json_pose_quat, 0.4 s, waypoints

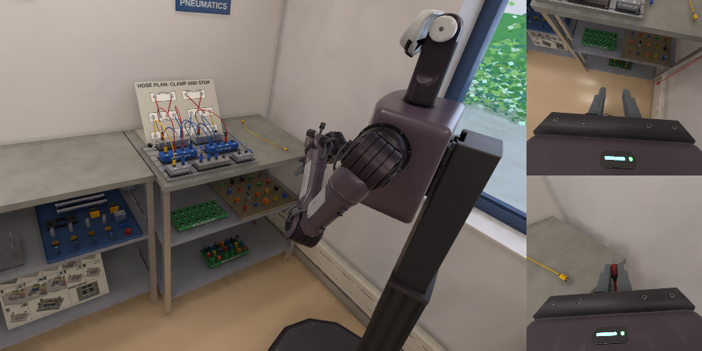R 513 -580 925, 37 -82 -44, -91 -41 0, 11. L 379 -146 1001, 56 -14 -82, -25 -97 -1, 30. Base. Camera -53 888 1612, 43 -75 -51, -82 -56 14
{"right": {"position": [0.513, -0.580, 0.925], "rotation": [0.288, 0.714, -0.460, 0.443], "gripper": 0.011}, "left": {"position": [0.379, -0.146, 1.001], "rotation": [0.034, 0.946, -0.121, 0.298], "gripper": 0.030}, "base": [0.000, 0.000, 0.000]}

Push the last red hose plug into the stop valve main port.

{"right": {"position": [0.513, -0.580, 0.926], "gripper": 0.000}}
